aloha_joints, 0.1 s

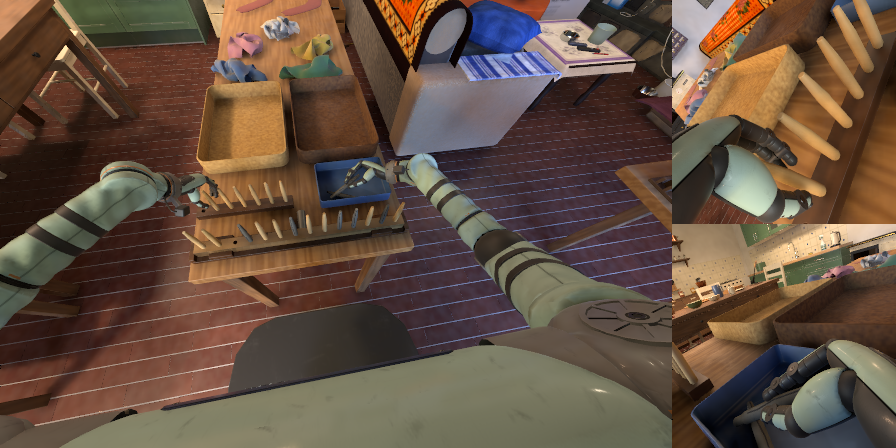R joints 36 32 -24 64 126 -63 5, 545 -133 48, -29 83 -47, 95 32 0, 4, tips 13 29 105, 21 44 106, 5 47 105. L joints 36 60 -38 101 71 -60 32, 528 264 70, 0 0 -100, -90 44 0, 25, tips 13 -21 105, 20 -58 105, 6 -58 105. Torso joints 230. Base. Camera 135 -11 594, 45 -10 -89, -16 -99 2
[0.633, 1.043, -0.657, 1.762, 1.233, -1.050, 0.550, 0.31, 0.013, -0.021, 0.105, 0.020, -0.058, 0.105, 0.006, -0.058, 0.105, 0.623, 0.557, -0.412, 1.115, 2.191, -1.097, 0.087, 0.05, 0.013, 0.029, 0.105, 0.021, 0.044, 0.106, 0.005, 0.047, 0.105, 0.230, 0.000, 0.000, 0.000]

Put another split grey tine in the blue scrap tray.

[0.633, 1.043, -0.656, 1.763, 1.233, -1.050, 0.550, 0.20, 0.013, -0.026, 0.105, 0.020, -0.054, 0.105, 0.006, -0.055, 0.105, 0.623, 0.558, -0.412, 1.116, 2.191, -1.097, 0.088, 0.04, 0.013, 0.028, 0.105, 0.021, 0.045, 0.106, 0.005, 0.048, 0.105, 0.230, 0.000, 0.000, 0.000]
